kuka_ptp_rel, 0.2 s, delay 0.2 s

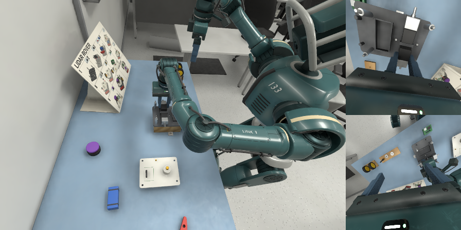R joints 122 31 -88 95 -60 106 -111, 402 -111 333, 0 0 -100, 0 100 0, 110. L joints 91 12 -89 80 91 -91 -7, 491 5 108, 0 0 -100, 97 26 0, 27. Torso joints 377. Base. Camera 436 550 675, 0 -66 -75, -98 -14 12

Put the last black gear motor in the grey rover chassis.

L: PTP_REL {A1 -0.48, A2 0.05, A3 -0.23, A4 -0.01, A5 -0.40, A6 0.41, A7 -0.06}
L: GRIP(0.0)
